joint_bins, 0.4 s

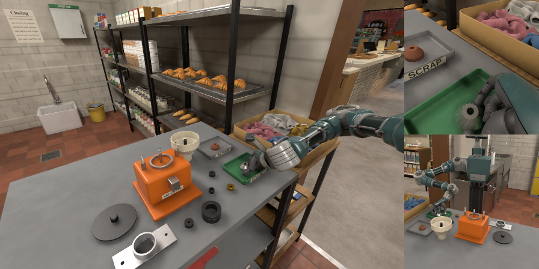R joints 60 58 -84 130 22 -103 156, 482 -220 2, 50 14 -86, 25 -97 -2, 20, tips 17 23 107, 17 72 107, 6 44 65, -10 41 57, -22 41 52. Torso joints 646. Base. Camera 262 326 467, 55 -69 -48, -79 -62 -1

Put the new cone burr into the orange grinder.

130 129 130 130 131 126 126 14 128 128 128 128 128 128 128 129 128 127 129 127 128 128 128 128 128 128 128
